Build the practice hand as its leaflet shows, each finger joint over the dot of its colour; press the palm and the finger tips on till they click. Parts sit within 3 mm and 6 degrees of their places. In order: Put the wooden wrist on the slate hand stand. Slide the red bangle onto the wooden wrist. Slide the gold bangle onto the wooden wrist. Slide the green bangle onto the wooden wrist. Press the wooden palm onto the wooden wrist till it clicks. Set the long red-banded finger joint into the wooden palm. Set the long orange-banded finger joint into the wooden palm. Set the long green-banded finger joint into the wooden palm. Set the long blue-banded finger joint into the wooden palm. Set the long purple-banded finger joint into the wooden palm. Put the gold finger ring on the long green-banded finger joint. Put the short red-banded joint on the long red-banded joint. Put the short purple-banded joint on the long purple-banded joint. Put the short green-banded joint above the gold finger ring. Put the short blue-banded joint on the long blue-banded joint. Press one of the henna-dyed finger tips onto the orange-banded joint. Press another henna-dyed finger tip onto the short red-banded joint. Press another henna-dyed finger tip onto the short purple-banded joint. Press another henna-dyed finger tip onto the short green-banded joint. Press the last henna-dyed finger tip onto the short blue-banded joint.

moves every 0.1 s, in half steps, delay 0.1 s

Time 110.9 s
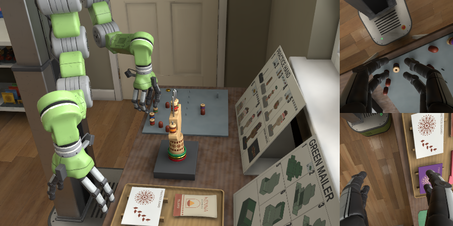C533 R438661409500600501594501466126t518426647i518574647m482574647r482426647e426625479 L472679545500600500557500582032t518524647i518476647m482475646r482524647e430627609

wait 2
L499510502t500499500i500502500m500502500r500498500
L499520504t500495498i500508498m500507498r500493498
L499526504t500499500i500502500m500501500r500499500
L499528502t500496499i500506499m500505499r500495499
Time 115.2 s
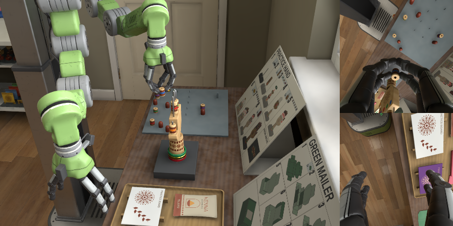C533 R438661409499600501594501466126t518426647i518574647m482574647r482426647e426625479 L488641514500600501592500538000t518505646i518494646m482484646r482513646e449604579

L534422432498536499500
L536428433498536499500
L533438438499536498500
L527452445499536498500
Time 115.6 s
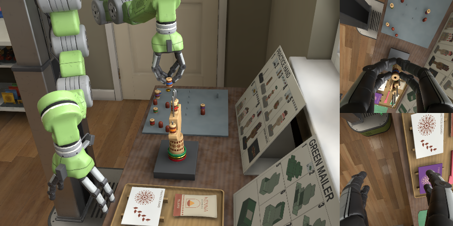C533 R438661409499600501594501466126t518426647i518574647m482574647r482426647e426625479 L495624499499600501599501512000t518505646i518494646m482484646r482513646e458588564

L521478458498534499500
L516502469498532499500
L508514484498522499500
L501512496
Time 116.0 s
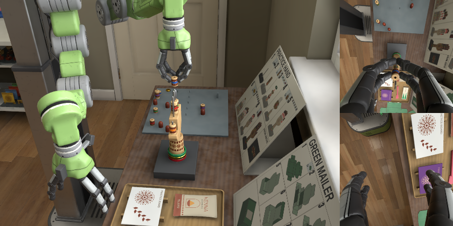C533 R438661409499600501594501466126t518426647i518574647m482574647r482426647e425624480 L500621490499600501599501487000t518505646i518494646m482484646r482513646e463580554

L498508501
L497504503
hold
hold
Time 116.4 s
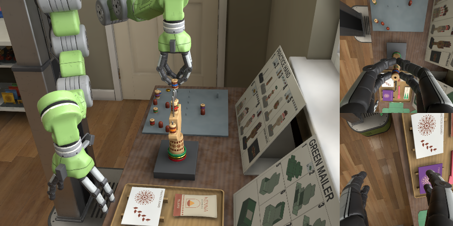C533 R438661409499600501594501466126t518426647i518574647m482574647r482426647e425624480 L500622490500600501599500485000t518505646i518494646m482484646r482513646e463581554

L499506502
L501512502499500502500
L501512502
L499508502
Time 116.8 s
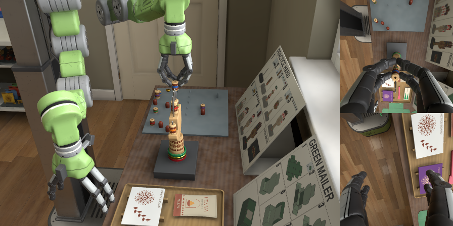C533 R438661409499600501594501466126t518426647i518574647m482574647r482426647e425624479 L500624490499600500599501485000t518505646i518494646m482484646r482513646e464582554

L499506504
L497504503
hold
hold
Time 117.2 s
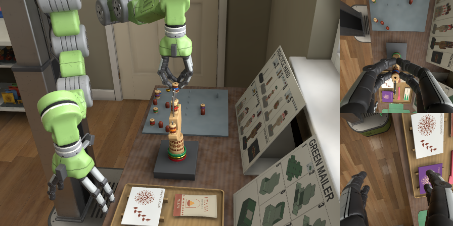C533 R438661409499600501594501466126t518426647i518574647m482574647r482426647e425624479 L500625490499600500599501485000t518505646i518494646m482484646r482513646e464584554

L499500502
hold
hold
L497504503
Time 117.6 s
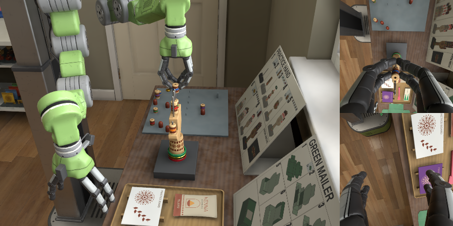C533 R438661409499600501594501466126t518426647i518574647m482574647r482426647e425624479 L501626490499600500599501485000t518505646i518494646m482484646r482513646e464584554

L499514504
L499528502
L499540502
L499542502
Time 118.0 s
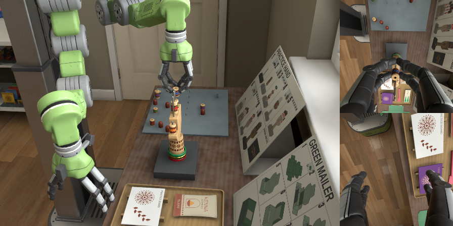C533 R438661409499600501594501466126t518426647i518574647m482574647r482426647e425624479 L501630490499600501599501485000t518505646i518494646m482484646r482512646e464586554

L499536504
L497524503
L498514501
L498508501t500496497i500508495m500511495r500490496
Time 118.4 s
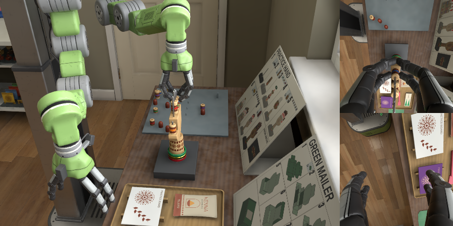C533 R438661409499600501594501466126t518426647i518574647m482574647r482426647e426624479 L501637490499600501599501485000t518505646i518494646m482484646r482512646e463592555

Lt500505500i500498499m500504498r500499499
L499500504t500514501i500487501m500496500r500507501
Lt500516502i500484502m500494501r500509501
Lt500512501m500493501r500510501
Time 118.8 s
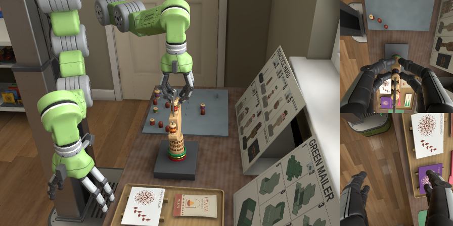C533 R438661409499600501594501466126t518426647i518574647m482574647r482426647e426624479 L501638490499600500599501485011t518514646i518488646m482482646r482516646e463593555

Lt500505500i500493500m500496500r500505500
hold
hold
L498498501
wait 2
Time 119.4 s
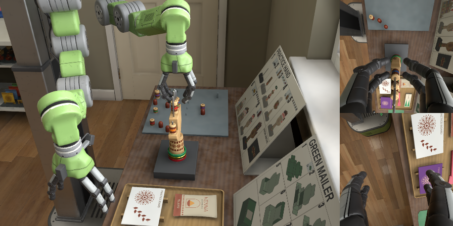C533 R438661409499600501594501466126t518426647i518574647m482574647r482426647e425624479 L501638490499600500599501485029t518522647i518478646m482477646r482523646e463593555

hold
L497486503
L497472503
L499452502
L499434502
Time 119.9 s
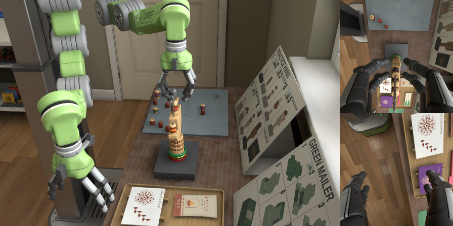C533 R438661409499600501594501466126t518426647i518574647m482574647r482426647e425624479 L501635490499600500599501485029t518522647i518478646m482477646r482523646e463591555

L498432508
L496446515
L491476535500504500500
L486506554499512502500
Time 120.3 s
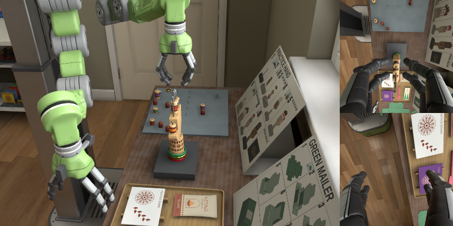C533 R438661409499600501594501466126t518426647i518574647m482574647r482426647e425624479 L500622491499600500599501485029t518522647i518478646m482477646r482523646e463582555

L481534574500518500500
L478552585502524501500e468556566
L474562590502530501500
L474566590502536501500
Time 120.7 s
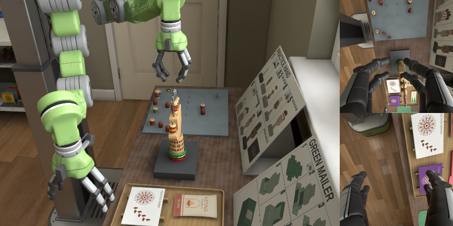C533 R438661409499600501594501466126t518426647i518574647m482574647r482426647e425625479 L497628505499600499596501473029t518522647i518478646m482477646r482523646e458589568

L474564592502538501500
L473564594502538501500
L471560596502538501500
L471558596502538501500
